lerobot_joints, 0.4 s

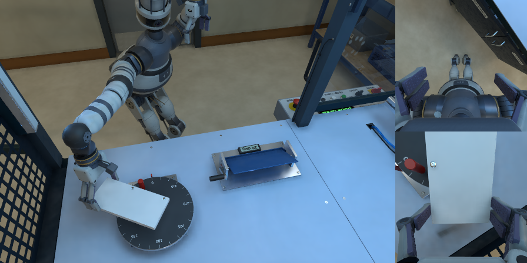R joints 141 34 -87 37 66 -89 94, 373 -676 112, 18 -10 -98, 22 -96 14, 104. L joints 169 6 85 69 -33 -110 71, 281 -2 308, 0 0 -100, 0 -100 0, 120. Torso joints 393. Camera 834 -853 850, -36 56 -75, 84 54 0
{"right_j1.pos": 140.9, "right_j2.pos": 34.1, "right_j3.pos": -86.6, "right_j4.pos": 37.3, "right_j5.pos": 66.0, "right_j6.pos": -88.8, "right_j7.pos": 94.1, "right_grip.pos": 87, "left_j1.pos": 169.5, "left_j2.pos": 6.2, "left_j3.pos": 84.7, "left_j4.pos": 69.3, "left_j5.pos": -33.2, "left_j6.pos": -110.2, "left_j7.pos": 71.1, "left_grip.pos": 100, "t1.pos": 392.7}

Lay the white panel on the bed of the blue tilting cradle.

{"right_j1.pos": 143.6, "right_j2.pos": 32.7, "right_j3.pos": -88.1, "right_j4.pos": 37.4, "right_j5.pos": 64.6, "right_j6.pos": -89.0, "right_j7.pos": 94.3, "right_grip.pos": 79, "left_j1.pos": 169.5, "left_j2.pos": 6.2, "left_j3.pos": 84.7, "left_j4.pos": 69.3, "left_j5.pos": -33.2, "left_j6.pos": -110.2, "left_j7.pos": 71.1, "left_grip.pos": 100, "t1.pos": 392.4}
